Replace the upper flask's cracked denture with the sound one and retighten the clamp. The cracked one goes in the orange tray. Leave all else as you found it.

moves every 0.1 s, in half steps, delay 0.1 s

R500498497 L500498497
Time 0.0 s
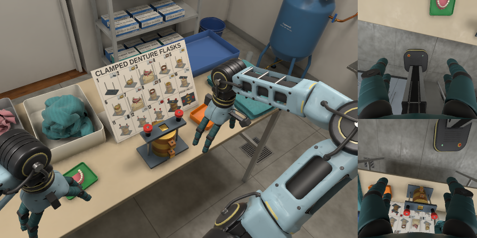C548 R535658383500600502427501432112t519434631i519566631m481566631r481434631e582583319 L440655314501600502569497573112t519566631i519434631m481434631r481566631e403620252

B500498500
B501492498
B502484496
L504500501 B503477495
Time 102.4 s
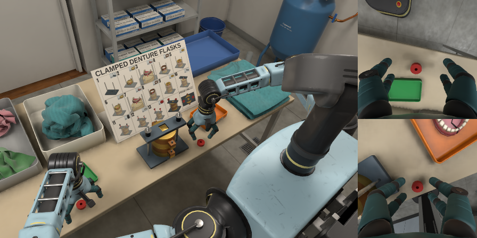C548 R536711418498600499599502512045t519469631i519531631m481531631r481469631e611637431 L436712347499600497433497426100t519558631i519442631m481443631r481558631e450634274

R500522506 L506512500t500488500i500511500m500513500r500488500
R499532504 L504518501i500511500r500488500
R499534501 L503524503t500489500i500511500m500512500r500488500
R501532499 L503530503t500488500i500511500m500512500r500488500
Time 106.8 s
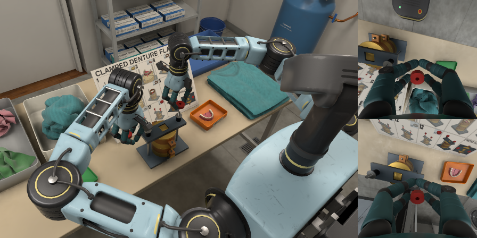C548 R511670420500600498569501573000t519490627i519505626m481520631r481479630e586620427 L475672386499600497433497426000t519509627i519495625m481480630r481520630e452621313

R503514497 L573490563
L550514543
L527532522
L513534507
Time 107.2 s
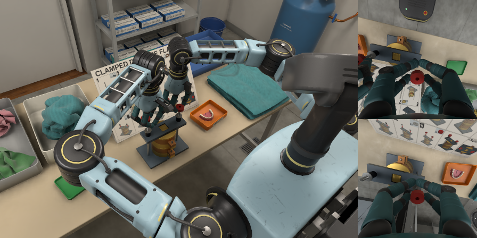C548 R511673420500600498569501573000t519490627i519505626m481520631r481479630e586622427 L488668398499600497433497426000t519509627i519495625m481480630r481520630e459618327

L503528500
L500520497
hold
hold
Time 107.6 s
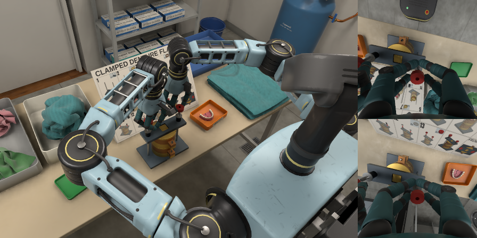C548 R511673420500600498569501572000t519490627i519505626m481520631r481479630e586622427 L489674399499600497433497426000t519509627i519495625m481480630r481520630e459620328

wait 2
L501500499
hold
L500500497
hold
L500500497
hold
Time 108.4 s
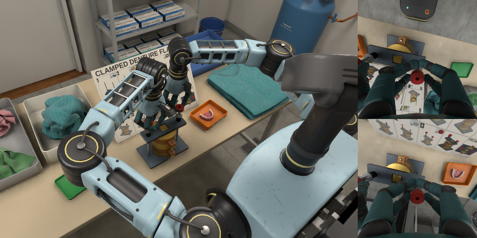C548 R511673420500600498569502572000t519490627i519505626m481520631r481479630e586622427 L489674399499600498433498426000t519509627i519495625m481480630r481520630e459621328

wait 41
L501500496
R501502499 L501502496
R501506499 L502506493
R501510499 L503510494
R501512499 L501512496
